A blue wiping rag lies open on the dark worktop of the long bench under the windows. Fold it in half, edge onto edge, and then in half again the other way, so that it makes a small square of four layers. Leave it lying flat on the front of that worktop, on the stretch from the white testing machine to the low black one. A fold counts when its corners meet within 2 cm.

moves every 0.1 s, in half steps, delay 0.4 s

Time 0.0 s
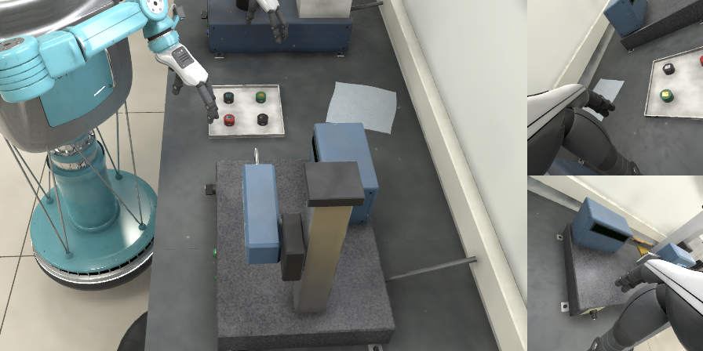C550 R467706470500600500575500434096t515488623i521606624m504606625e400654431 L506727570500600500425500566096t515512623i521394624m504394625e442720622

hold
Lm500502500
Li498500500m500519499
Li496500500m500544485
Li495500500m501555462
Lm502541456
Li498500500
Lm501504487
Lm501502493
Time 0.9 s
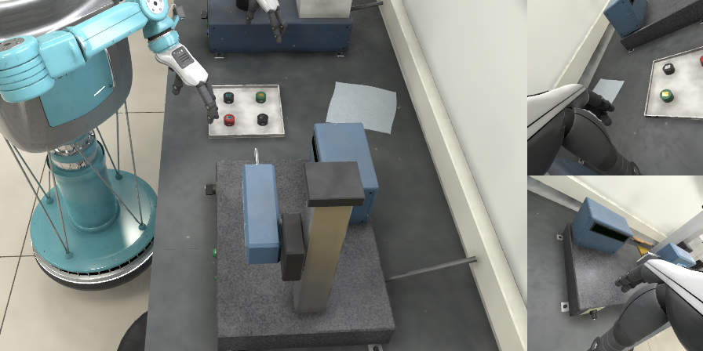C550 R467706470500600500575500434096t515488623i521606624m504606625e400654431 L506727570500600500425500566081t515512623i518394624m504438610e442720622

Lm500500495
L500508496503498492500
L499522490506494477500
L499530484506492473500
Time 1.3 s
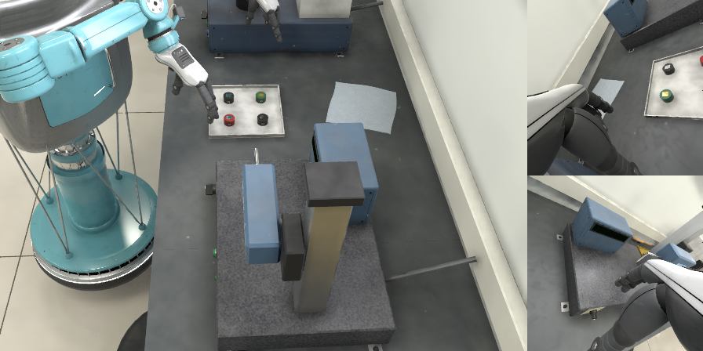C550 R467706470500600500575500434096t515488623i521606624m504606625e400654431 L506727570500600500425500566072t515512623i516395624m506456578e442720622

L500532476500496478500
L502534470495500482500
L502536468493500484500
L502536466491502487500
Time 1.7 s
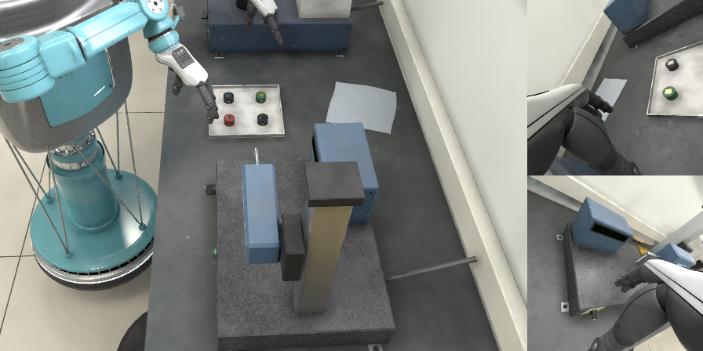C550 R467706470500600500575500434096t515488623i521606624m504606625e400654431 L506731568512599504423507564072t515512623i516395624m506456574e437723621

L503536464489502489500
L503538464489502489500
L501538464491502489500
L500528474493502490500
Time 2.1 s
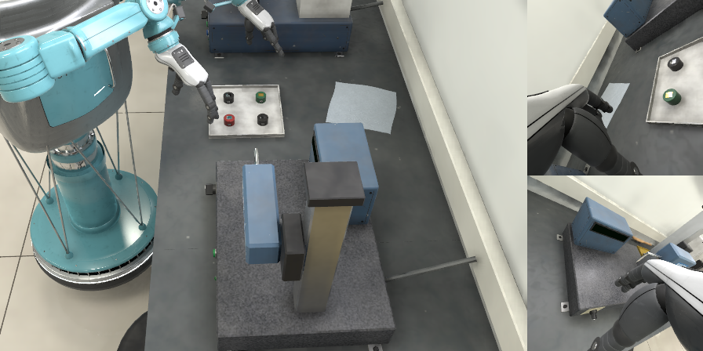C550 R467706470500600500575500434096t515488623i521606624m504606625e400654431 L507738561523597499425519563072t515512623i516395624m506456574e430730617

L501512488
hold
hold
hold
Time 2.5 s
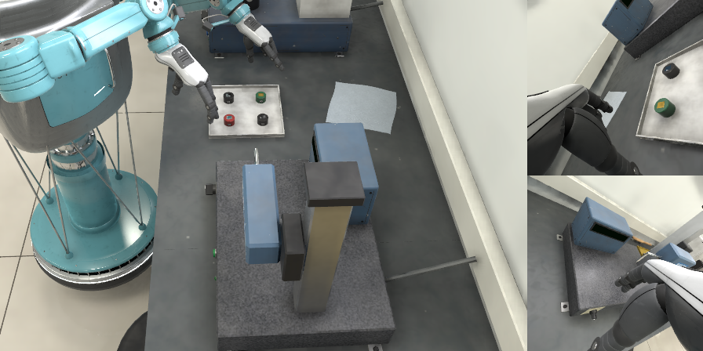C550 R467706470500600500575500434096t515488623i521606624m504606625e400654431 L508745554531595493427528563072t515512623i516395624m506456574e424736613

R500494500 L500494500e500490506
R498478502e494476506 L500480502e503474512
R498460502e489458511 L498462502e503456516
R498450502e487448513 L498450502e507446518
R498446500e487446513 L500446500e509444517
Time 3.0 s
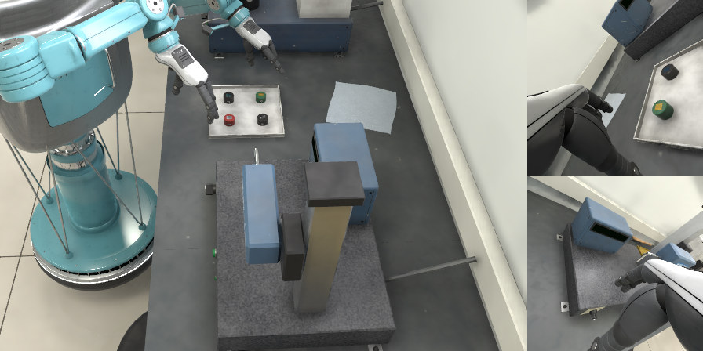C550 R467706470500600500575500434096t515488623i521606624m504606625e399654432 L508745554531595492428529563072t515512623i516395624m506456574e424735613

R500448500e487448511 L500448498e509446515
R502454498e489452511 L500454500e505450512
R502468498e493460509 L500468500e499454508
Re496478504 Le498470506
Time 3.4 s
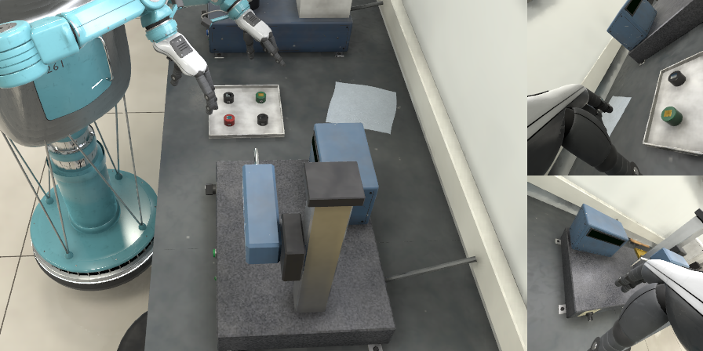C550 R467697470500600500575500434096t515488623i521606624m504606625e397644434 L508736554532595492428529563072t515512623i516395624m506456574e426725616

R502500500
hold
L502498500
hold
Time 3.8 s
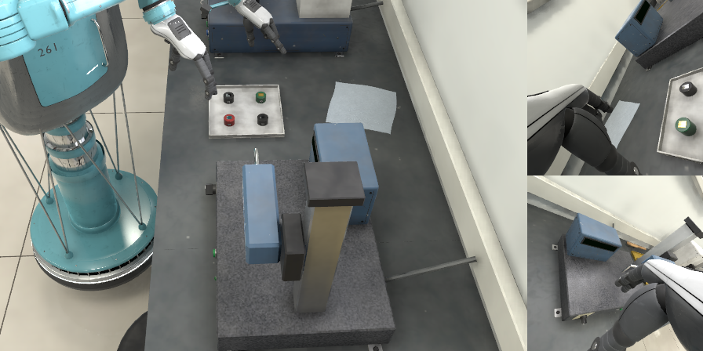C550 R467688470500600500575500434096t515488623i521606624m504606625e395635436 L508728554531595492428529563072t515512623i516395624m506456574e426715618

hold
R500500500502500500500
R498504506506502500500
R495510516516504501500e498500496
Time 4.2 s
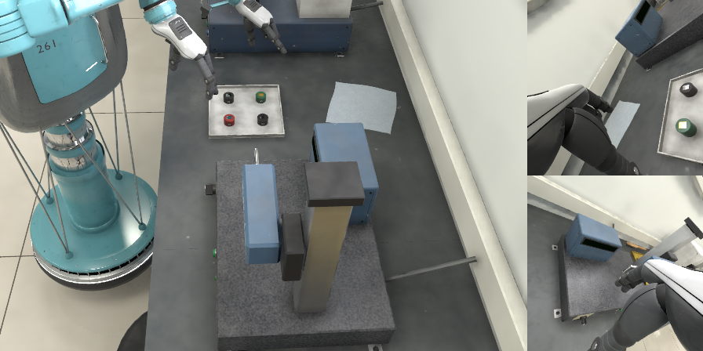C550 R467689470500600500575500434096t515488623i521606624m504606625e395636436 L508728554531595492428529563072t515512623i516395624m506456574e426715618

R494514529526508502500e496496496
R493518539534510502500e498500496
R489520549542514503500e497506492
R486518559553520506500e493504488
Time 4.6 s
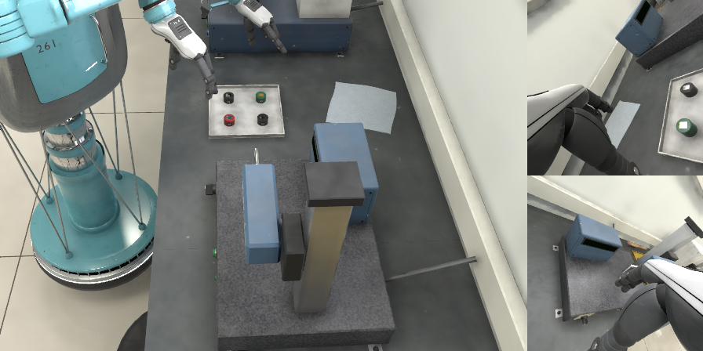C550 R467689471500600504574502433096t515488623i521606624m504606625e395636435 L508728554531595492428529563072t515512623i516395624m506456574e426715618

R485512567563528510500e493500490
R483504573569534513500e495504490
R486492579575542517500e489506483
R488480579582550522500e491510483
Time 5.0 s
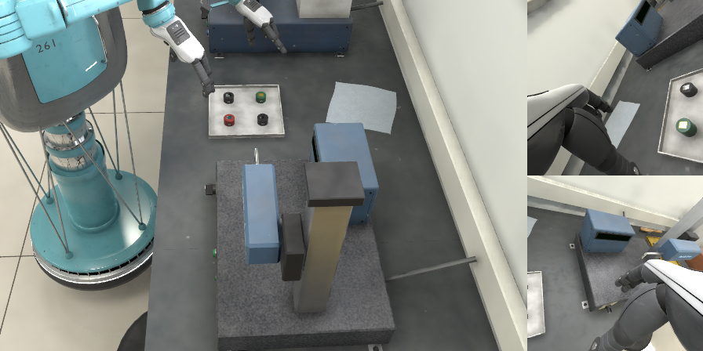C550 R465693481499595531568523430096t515488623i521606624m504606625e394636434 L508728554531595492428529563072t515512623i516395624m506456574e426715618

R493466575588556528500e491510483
R503454566593564535500e487506481
R516442549595570543500e489508483
R526434532598576551500e487508481
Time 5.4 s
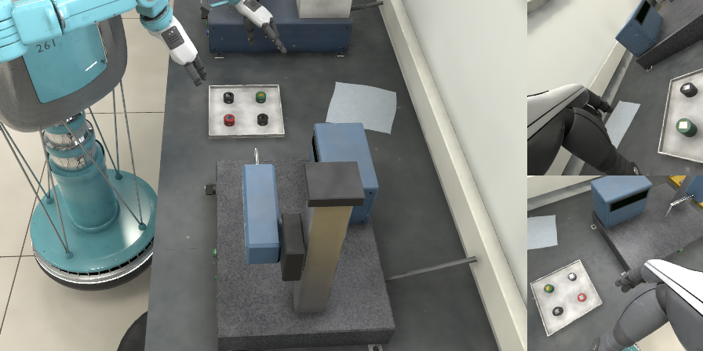C550 R462692499506567574544565438096t515488623i521606624m504606625e393637431 L508728554531595492428529563072t515512623i516395624m506456574e426715618

R539434509600580559500e487510481
R547440487601582565500e487512481
R555452462601584569500e484514479
R558468440601584571500e487512481 Le500498500
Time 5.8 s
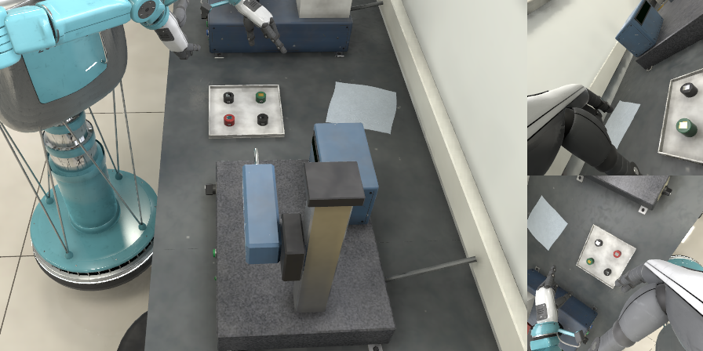C550 R465679513538513592499599486096t515488623i521606624m504606625e390638428 L508728554531595492428529563072t515512623i516395624m506456574e426715618

R555488422601584573500
R548512408600584575500
R539530399597584573500
R523548398593584570500
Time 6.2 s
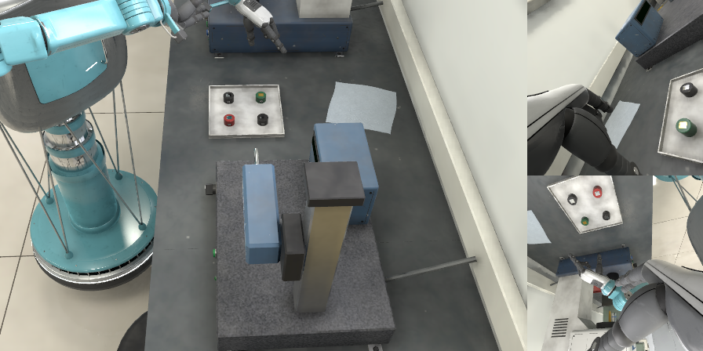C550 R478666507586489550471570566096t515488623i521606624m504606625e387640424 L508728554531595492428529563072t515512623i516395624m506456574e426715618

R507562399587582566500
R491574404583582562500
R476580414576580559500e487508487
R463580424568576555500e487496491
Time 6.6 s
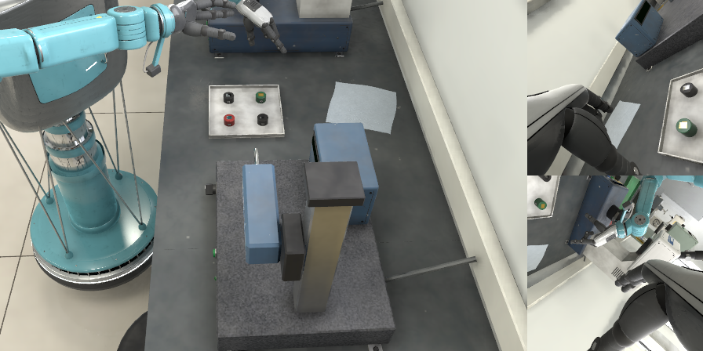C550 R487671485596527493509496600096t515488623i521606624m504606625e384643420 L508728554531595492428529563072t515512623i516395624m506456574e426715618

R455574435558572550500e491502493
R448570448549568547500e489504491
R445562460543562541500e491504493
R446554468535554536500e494504494
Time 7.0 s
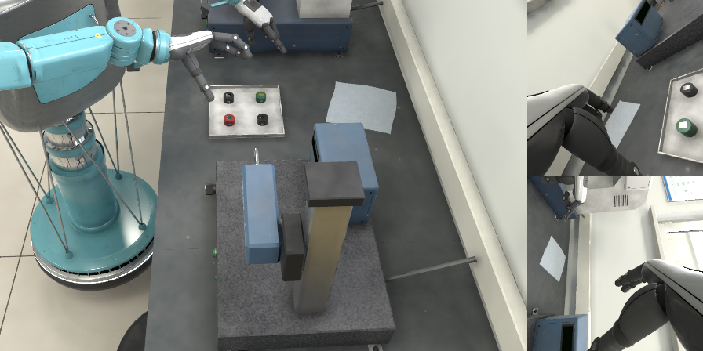C550 R483689464560576476571464561096t515488623i521606624m504606625e381644417 L508728554531595492428529563072t515512623i516395624m506456574e426715618

R452546475526546532500e496502496
R459536481520538527500e496502496
R467526488515528519500e498502498
R475516494509520513500e500500500
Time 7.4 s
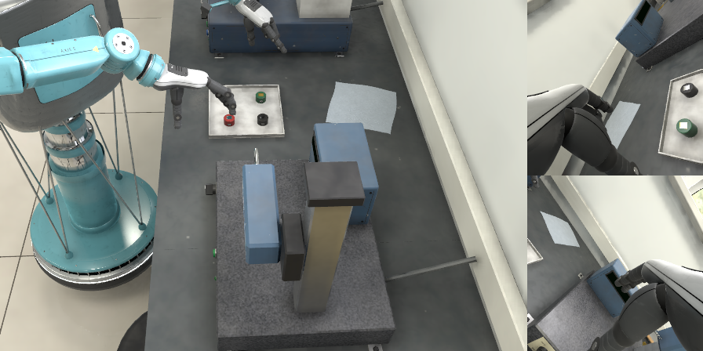C550 R470705454522597488598479507096t515488623i521606624m504606625e379646415 L508728554531595492428529563072t515512623i516395624m506456574e426715618

R486508495505510508500e500500500
R496504498502504504500e500500500 L500500500
hold
hold
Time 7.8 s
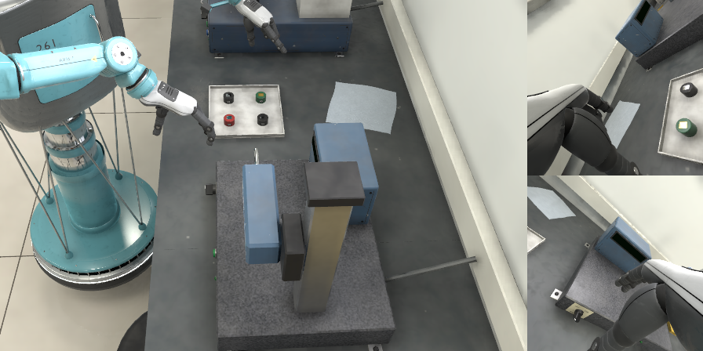C550 R461712451502600499598497480096t515488623i521606624m504606625e378646414 L508728554531595492428529563072t515512623i516395624m506456574e426715618

hold
hold
Ri499500500m500491500
Ri497500500m500470494
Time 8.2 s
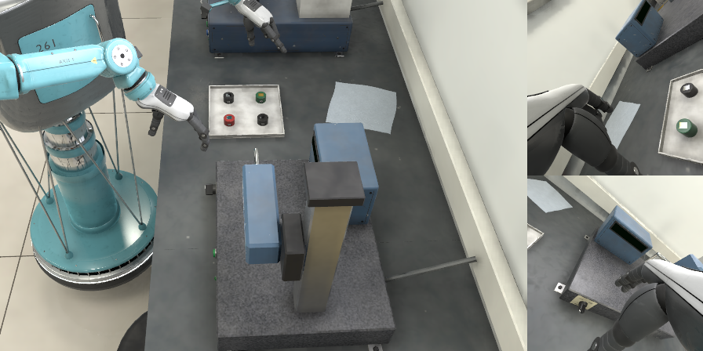C550 R460713450500600500597500477096t515488623i521606624m504606625e378646414 L508728554531595492428529563072t515512623i516395624m506456574e426715618

Ri495500500m501447474
Ri495500500m502449453
Rm502470457
Rm501490475
Rm501499492
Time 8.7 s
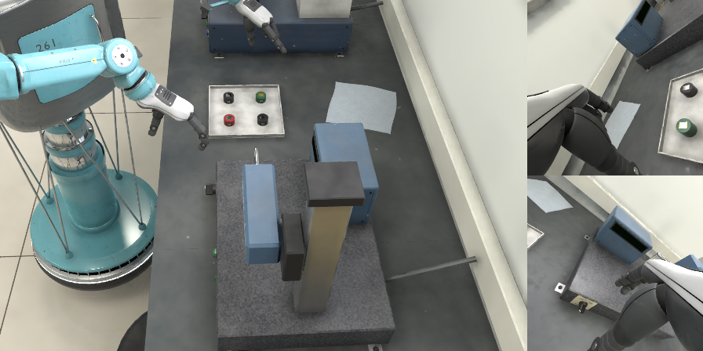C550 R460713450500600500597500477092t515488623i519606624m504585622e378646414 L508728554531595492428529563072t515512623i516395624m506456574e426715618

Rm500500498
Rm500500499
hold
hold
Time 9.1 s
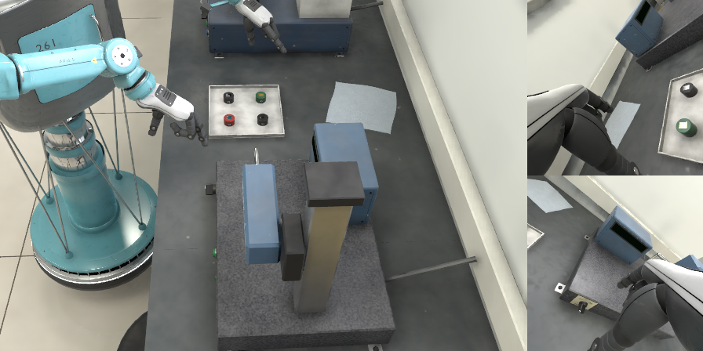C550 R460713450500600500597500477072t515488623i515605624m506544576e378646414 L508728554531595492428529563072t515512623i516395624m506456574e426715618

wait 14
L493514464500488504500
L485528427500474506500
L482532411498468506500
L482532411498468506500
L482530413498470506500
L482530413499470508500
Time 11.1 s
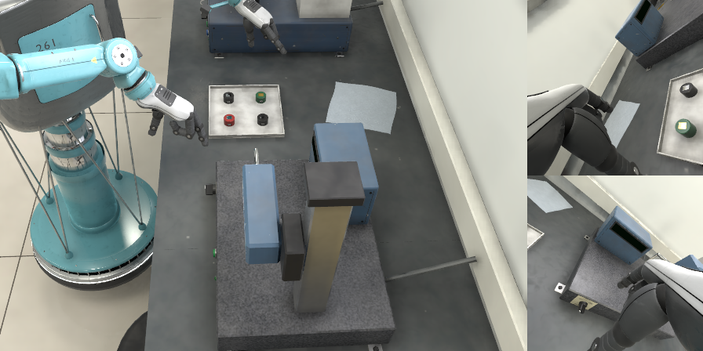C550 R460713451500600500597500477072t515488623i515605624m506544574e378646414 L507730549530595494423527558072t515512623i516395624m506456574e429720612

L484532413501468508500
L484530415501470508500
L484528419497472512500
L484526423495474516500e518504416
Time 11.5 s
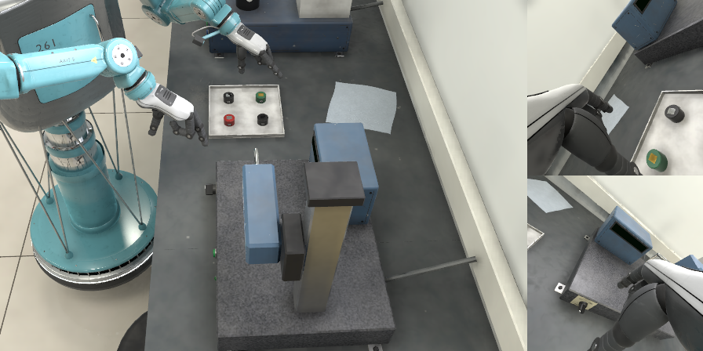C550 R460713450500600500597500477072t515488623i515605624m506544574e378646414 L503737530526597500411524538072t515512623i516395624m506456574e432732589

L487526425493474519500e537492435
L489526427493474519500e542486441
L487526427493474519500e531486436
L487524433495478516500e513488433
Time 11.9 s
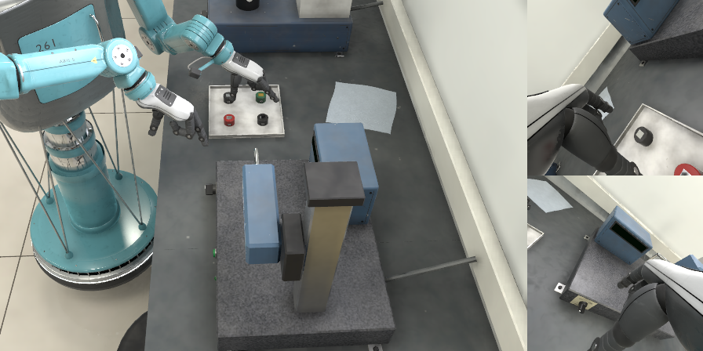C550 R460713450500600500597500477072t515488623i515605624m506544574e378646414 L499744512517599503403516517072t515512623i516395624m506456574e434736567

L491514459497486510500
L497504486
L500500500
hold
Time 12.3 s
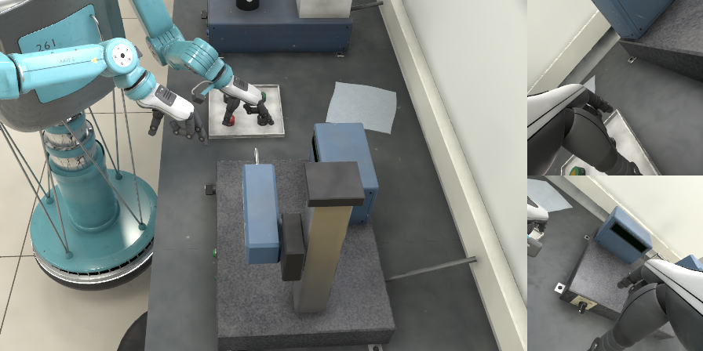C550 R460713450500600500597500477072t515488623i515605624m506544574e378646414 L496750496503600501400503498072t515512623i516395624m506456574e440733553

hold
L500500500
hold
hold
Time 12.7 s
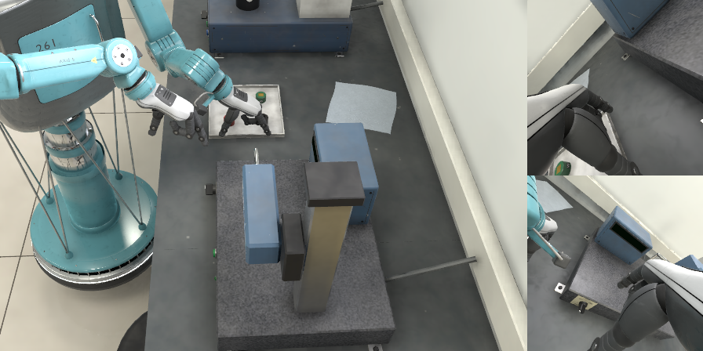C550 R460713450500600500597500477072t515488623i515605624m506544574e378646414 L495751493500600500400500493072t515512623i516395624m506456574e440732551

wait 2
L500514502
L500528502
L500532506498500502500e497504518
L499526510e504502524
L499518518500502500500
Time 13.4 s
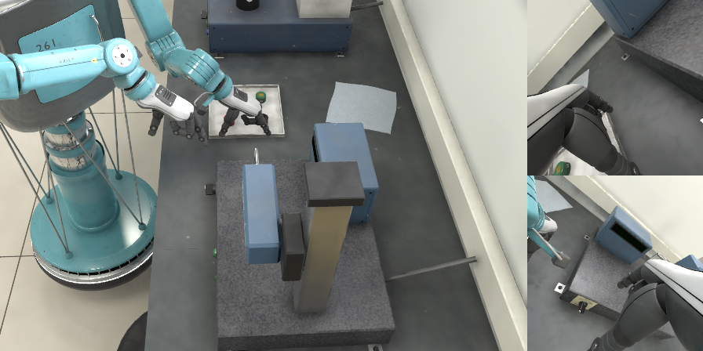C550 R460713450500600500597500477072t515488623i515605624m506544574e378646414 L495751493500600500400500494072t515512623i516395624m506456574e439733551

L498508526
L499502538500500500500
L497502548
L496502556
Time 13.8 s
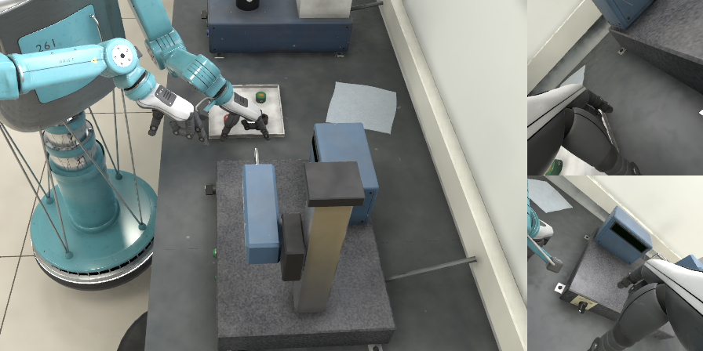C550 R460713450500600500597500477072t515488623i515605624m506544574e378646414 L495757495499600500400499494072t515512623i516395624m506456574e439733556

L496500560
L496500562
L496502562i499500500
L498502562
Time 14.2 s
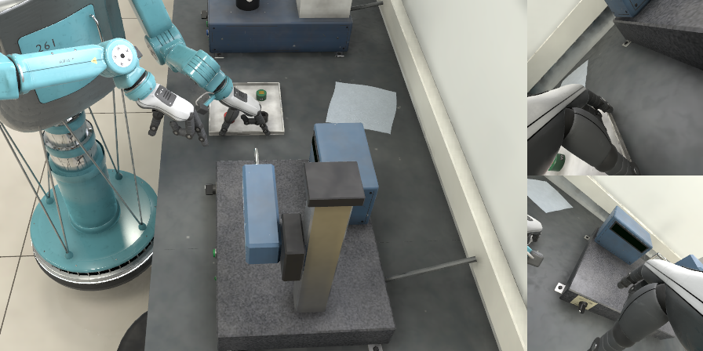C550 R460713450500600500597500477072t515488623i515605624m506544574e378646414 L494758503500600499400500494072t516512623i516394624m506456574e437735565

L498500560t499500500
L498500552
L497500544e493492545
L498500526
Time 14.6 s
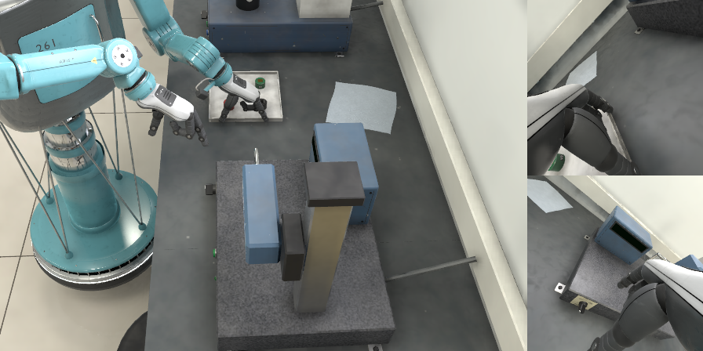C550 R460713450500600500597500477072t515488623i515605624m506544574e378646414 L493758516500600499400499494072t516512623i515394624m506456574e434735576

hold
hold
hold
hold
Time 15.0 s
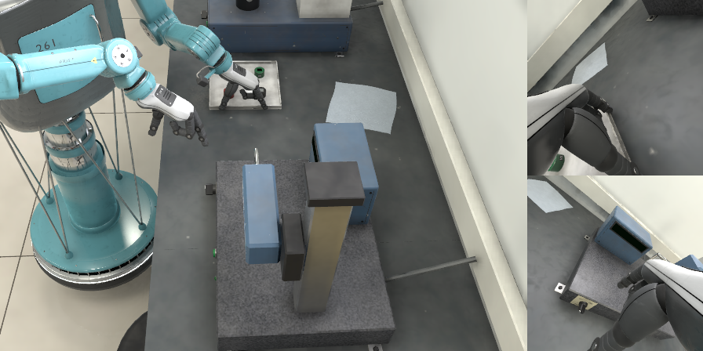C550 R460713450500600500597500477072t515488623i515605624m506544574e378646414 L493758527500600500400500494072t515512623i515394624m506456574e432733585

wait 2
L509486485
L522472470500498498500
L542470467502498496500
L556478472502500494500
